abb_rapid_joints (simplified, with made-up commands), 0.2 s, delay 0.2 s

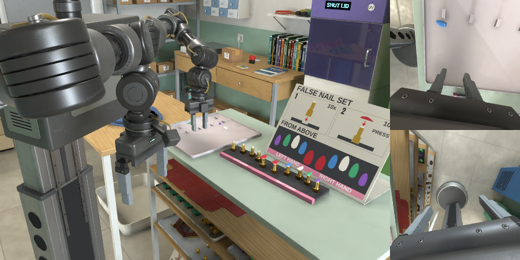R joints 103 21 -90 138 -84 12 -152, 362 -135 1097, 0 0 -100, 0 -100 0, 110. L joints 80 113 -114 138 -64 -21 79, 134 516 935, 0 0 -100, 52 85 0, 40. Torso joints 828. Base. Camera 754 -617 1489, -45 80 -40, 87 49 -1
T_ROB_R: MoveAbsJ [103.4,20.5,-89.5,138.0,-84.0,12.2,-151.9], v10, fine, tool0;
T_ROB_R: g_MoveTo 110.0;
T_ROB_L: MoveAbsJ [80.0,112.8,-113.6,138.5,-63.9,-21.2,78.5], v10, fine, tool0;
T_ROB_L: g_MoveTo 40.3;
Set_torso [828.3];
Set_base [0.0,0.0,0.0];

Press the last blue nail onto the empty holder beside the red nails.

T_ROB_R: MoveAbsJ [103.3,20.4,-89.6,137.7,-84.0,12.2,-152.1], v20, fine, tool0;
T_ROB_L: MoveAbsJ [83.0,133.4,-124.4,136.5,-57.1,-23.6,48.2], v500, fine, tool0;
Set_base [0.2,0.0,0.0];
